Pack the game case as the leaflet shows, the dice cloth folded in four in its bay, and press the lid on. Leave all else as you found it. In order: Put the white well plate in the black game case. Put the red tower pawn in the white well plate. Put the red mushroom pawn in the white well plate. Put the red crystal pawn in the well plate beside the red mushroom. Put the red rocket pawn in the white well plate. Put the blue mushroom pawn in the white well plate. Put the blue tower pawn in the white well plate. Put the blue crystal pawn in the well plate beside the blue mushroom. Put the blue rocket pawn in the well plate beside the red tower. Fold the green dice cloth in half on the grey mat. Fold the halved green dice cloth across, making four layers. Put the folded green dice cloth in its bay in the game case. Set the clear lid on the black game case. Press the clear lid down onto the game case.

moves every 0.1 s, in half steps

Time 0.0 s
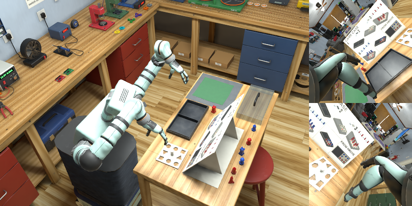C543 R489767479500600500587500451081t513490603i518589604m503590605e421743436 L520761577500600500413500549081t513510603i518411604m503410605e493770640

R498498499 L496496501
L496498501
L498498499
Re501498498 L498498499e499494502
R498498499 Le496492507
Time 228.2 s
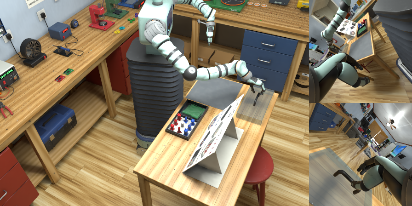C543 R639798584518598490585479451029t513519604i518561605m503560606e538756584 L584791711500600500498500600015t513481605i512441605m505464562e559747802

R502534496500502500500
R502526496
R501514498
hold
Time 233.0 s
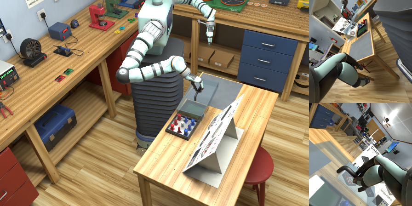C543 R546775567518598491584480450007t512528604i517547605m503548605e448743570 L584791711500600500498500600015t513481605i512441605m505464562e559747802

R415544450
R432550462
R459548476
R481538490t501512496i500493498m500499500
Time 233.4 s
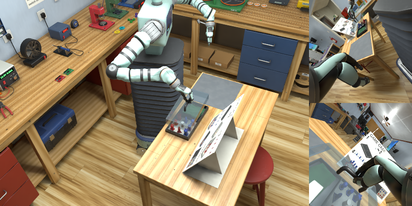C543 R533786559518598490584479449007t512528604i517547605m503548605e433744583 L584791711500600500498500600015t513481605i512441605m505464562e559747802

R494520499
hold
Rt502512496i499491497m500497499
hold
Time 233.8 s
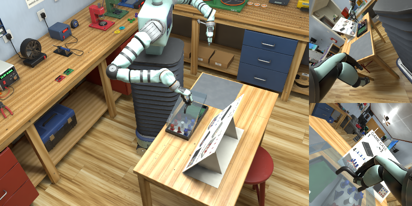C543 R533788559518598490584480449007t512528604i518547606m503549605e432746584 L584791711500600500498500600015t513481605i512441605m505464562e559747802

hold
hold
hold
R502494501
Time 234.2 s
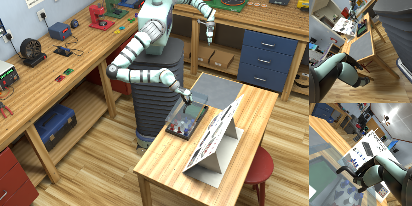C543 R533788559518598490584480449007t513528604i517547606m503548605e433746584 L584791711500600500498500600015t513481605i512441605m505464562e559747802

hold
hold
R499496502
hold
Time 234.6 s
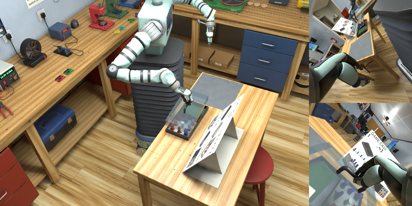C543 R533788559518598490584480449007t513528604i517547606m503548605e433746584 L584791711500600500498500600015t513481605i512441605m505464562e559747802

R498496504498502499500
R498498508495504497500
R499498511493504496500
R499498511493504496500
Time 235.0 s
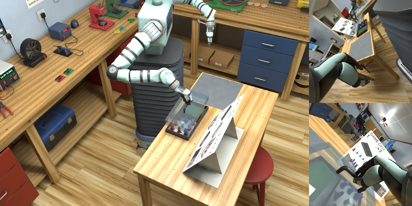C543 R533789560519597486582476448007t513528604i517547606m503548605e432749587 L584791711500600500498500600015t513481605i512441605m505464562e559747802

R497500510492504498500
R497500510492504498500
R497500510493504496500
R497498510493504496500
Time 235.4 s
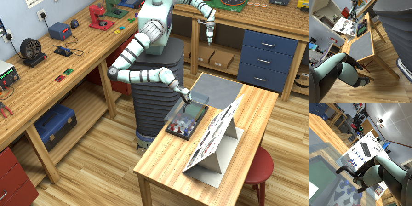C543 R533790561521596479580471447007t513528604i517547606m503548605e432755592 L584791711500600500498500600015t513481605i512441605m505464562e559747802

R497504510493504496500
R496518512491502495500
R494524511491500495500
R496522507
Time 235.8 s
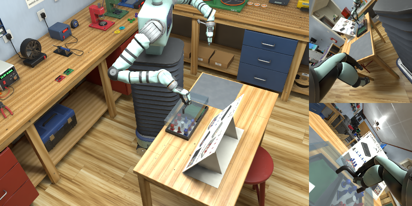C543 R532794563524593474578465448007t513528604i517547606m503548605e431761600 L584791711500600500498500600015t513481605i512441605m505464562e559747802

R497516501
R495508493
R494502490501500498500
R496502491505500496500
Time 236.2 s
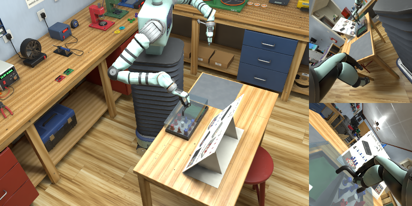C543 R531797562525593474578465448007t513528604i517547606m503548605e430761601 L584791711500600500498500600015t513481605i512441605m505464562e559747802

R501504494506500497500
R507500495
R511498497
R508500498502500505500
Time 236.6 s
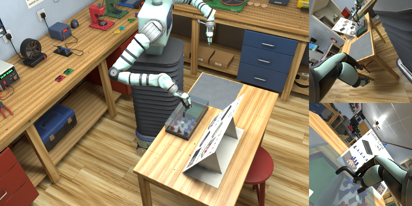C543 R533798561526594476577465447007t513528604i517547606m503548605e432761600 L584791711500600500498500600015t513481605i512441605m505464562e559747802

R505502498504500509500
R505502498507500508500
R504500500
R500498500501500503500
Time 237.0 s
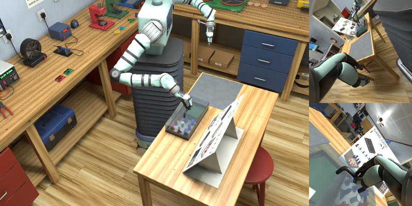C543 R534799560520596480579472446006t512528604i517547606m503548605e434761595 L584791711500600500498500600015t513481605i512441605m505464562e559747802

Rm501499500
hold
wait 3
R501498503
hold
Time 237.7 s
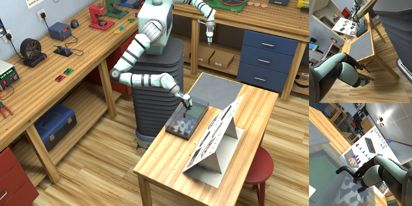C543 R534799560520596480579472446007t512528604i517547606m504548605e434761595 L584791711500600500498500600015t513481605i512441605m505464562e559747802

hold
R502500501t501509498i500493498
Rt500503499i500498499m500499500
Rt500499500i500501500m500501500
Ri500502500m500502500
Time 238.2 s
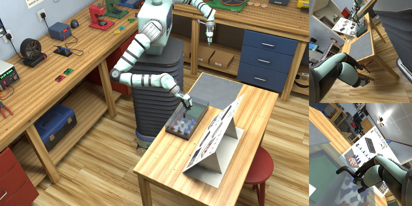C543 R534800560520596480579472446009t512526605i518548606m504549605e434761595 L584791711500600500498500600015t513481605i512441605m505464562e559747802

Rt501499500i500502500m500503500
Rt501498500i500503500m500503500
Rt501495500i500507500m500506500
Rt501492500i500509500m500507500
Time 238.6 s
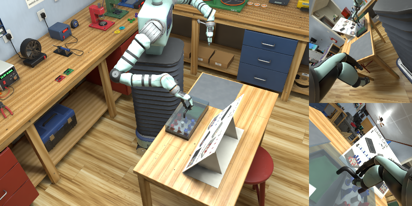C543 R534800560520596480579472446017t512523605i518553606m504553605e434761595 L584791711500600500498500600015t513481605i512441605m505464562e559747802

Rt500495500
Rt500499500i500503499
hold
hold
hold
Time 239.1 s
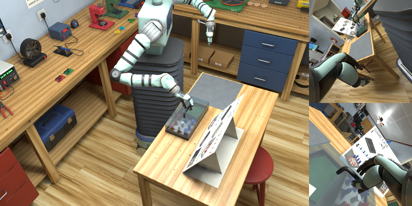C543 R534800560520596480579472446024t513521605i518557605m504558605e434761595 L584791711500600500498500600015t513481605i512441605m505464562e559747802

R499504502
R499510502
R499512502
R497512501
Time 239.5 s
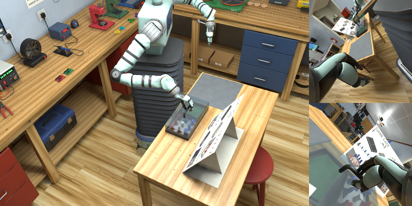C543 R534802560520596480579472446024t513521605i518557605m504558605e434762596 L584791711500600500498500600015t513481605i512441605m505464562e559747802

R497512501
R499510502
R499506502
hold
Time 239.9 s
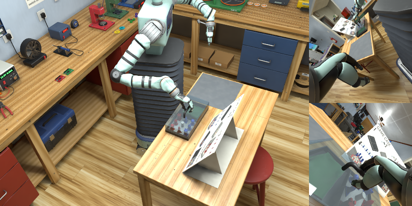C543 R534805561520596480579472446024t513521605i518557605m504558605e434763598 L584791711500600500498500600015t513481605i512441605m505464562e559747802

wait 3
R500498500
R501502498
R503508499
R504512497
R503514495t501500500
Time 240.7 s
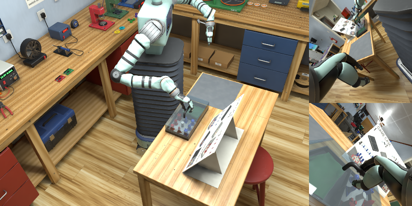C543 R534805561520596480579472446024t511521604i518557605m504558605e435763597 L583791711500600500498500600015t513481605i512441605m505464562e559747802

hold
R504516493
Rt502499501
Rt503499501
hold
Rt504498502
Rt504497502
R505518491
R505522491
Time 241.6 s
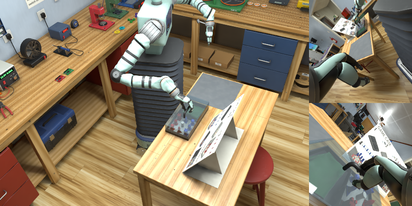C543 R534805561520596480579472446023t511522604i518557605m504558605e435763597 L583791712500600500498500600015t513481605i512441605m505464562e559747802

R505522491t505497501
hold
R506522489t506496501
hold
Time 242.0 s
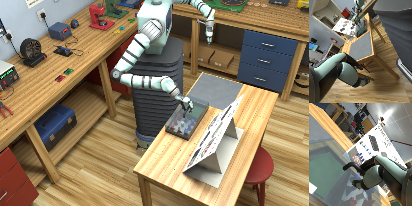C543 R534805561519596480580473446023t511522604i518557605m504558605e435763597 L583791712500600500498500600015t513481605i512441605m505464562e560748802

hold
R503502495500500500500t506496501
Rt507496501
hold
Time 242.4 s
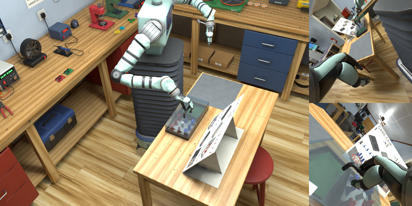C543 R534805560519596480580474446025t514519605i518557605m504558605e435763596 L584791711500600500498500600015t513481605i512441605m505464562e560747802

hold
Rt503499501
Rt502499501
hold
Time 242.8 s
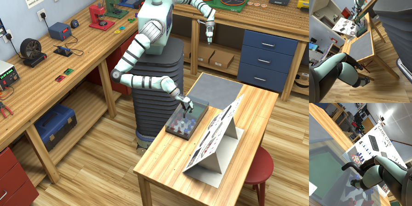C543 R534805560519596480580473446025t515520605i518557605m504558605e435763596 L583791711500600500498500600015t513481605i512441605m505464562e559747802

R501500498500500500500t501499500
hold
hold
Rt500500499
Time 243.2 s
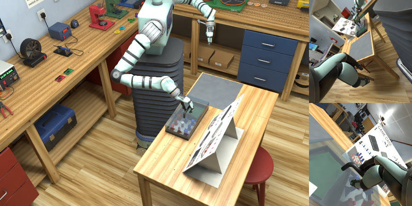C543 R534805560519596480580473446025t515519605i518557605m504558605e435763596 L584791711500600500498500600015t513481605i512441605m505464562e559747802

R500498500t499500500
Rt499501500
Rt498501500
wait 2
Rt499498500i500503501m500503500
hold
Ri500503500
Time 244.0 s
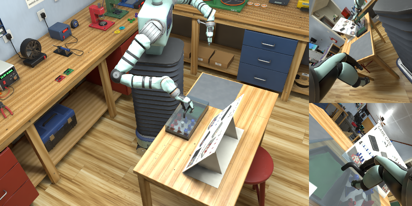C543 R534805560519596480580473446029t513519605i518560606m504560605e435763597 L584791711500600500498500600015t513481605i512441605m505464562e559747802

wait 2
Rt500498500
R500494500
R503484499499502497500
R504462497504502500500
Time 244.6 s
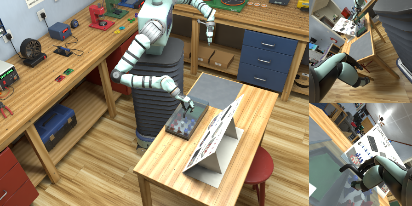C543 R534803560520596480579473445031t513517605i518561605m504561605e435763597 L584791711500600500498500600015t513481605i512441605m505464562e559747802

R502430496511500508500t500501500
R502410496518498517500t500501500
R504412497524498524500
R503426499522498523500
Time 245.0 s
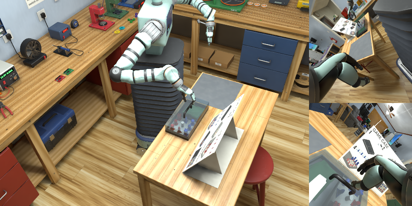C543 R534787560508599492582489444030t513518605i518561605m504561605e438748580 L584791711500600500498500600015t513481605i512441605m505464562e559747802

R503444499517500516500
R502464501509500509500
R499482502
R497494501502500501500
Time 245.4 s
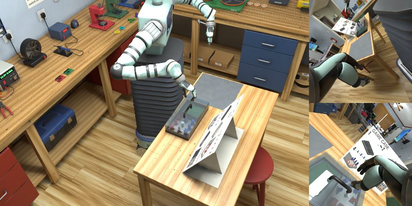C543 R535779560500600500583500444030t513518605i518561605m504561605e441738573 L584791711500600500498500600015t513481605i512441605m505464562e559747802

hold
hold
hold
hold
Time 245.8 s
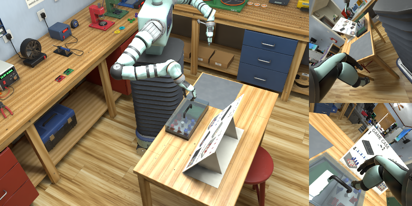C543 R534779560500600501583500444030t513518605i518561605m504561605e441737573 L584791711500600500498500600015t513481605i512441605m505464562e559747802

hold
hold
hold
hold
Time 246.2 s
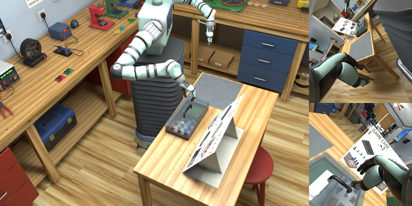C543 R534779560500600500583500444030t513518605i518561605m504561605e441737573 L584791711500600500498500600015t513481605i512441605m505464562e559747802

done
